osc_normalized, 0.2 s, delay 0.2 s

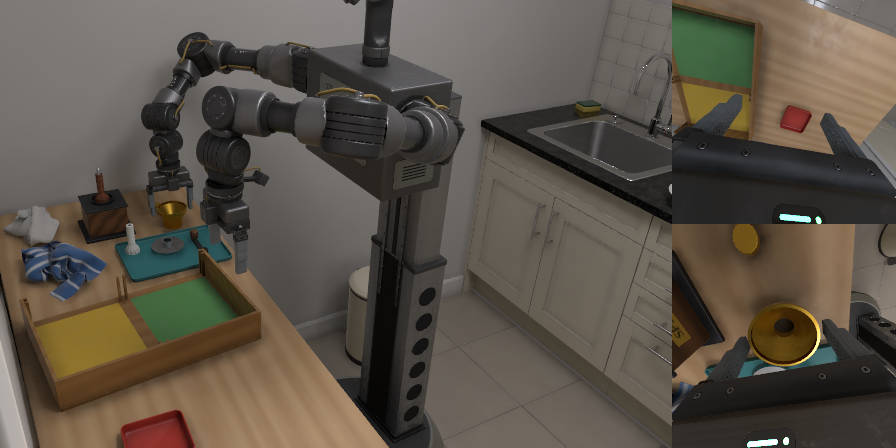R 414 -474 58, 0 0 -100, -100 5 0, 102. L 538 233 326, 0 0 -100, 0 100 0, 110. Base. Camera 969 1256 1010, -48 -73 -49, -85 53 5

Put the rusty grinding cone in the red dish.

[0.001, 0.000, 0.048, 0.000, 0.000, 0.000, -1.00, 0.000, 0.000, 0.000, 0.000, 0.000, 0.000, -1.00, 0.000, 0.000, 0.000]
